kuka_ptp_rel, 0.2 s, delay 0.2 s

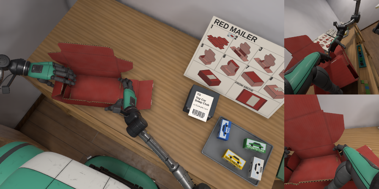R joints 41 21 -67 106 9 -43 96, 450 164 53, 0 78 -63, 100 4 4, 96, tips 16 -24 116, 26 117 116, 2 125 113, -12 116 116, -28 113 95. L joints -10 51 28 97 116 -85 -77, 388 371 91, 15 -43 -89, -34 82 -45, 96, tips 15 12 123, 21 -106 124, 4 -106 125, -13 -107 122, -27 -101 104. Torso joints 226. Base. Camera 200 -77 960, 31 13 -94, 43 -90 2

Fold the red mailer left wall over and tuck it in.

R: PTP_REL {A1 0.04, A2 -0.05, A3 -0.01, A4 -0.15, A5 0.07, A6 0.06, A7 -0.03}
L: PTP_REL {A1 0.14, A2 0.05, A3 -0.16, A4 -0.16, A5 0.00, A6 0.01, A7 -0.04}
